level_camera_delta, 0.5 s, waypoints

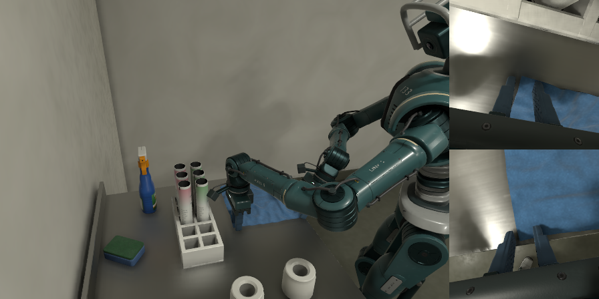R 252 652 820, -46 88 -15, -29 1 96, 27. L 40 655 767, -1 100 -1, -25 1 97, 26. Camera 668, 0 46 89, 100 0 0

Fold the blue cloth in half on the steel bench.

R499501500500500499482 L500501500500500500491
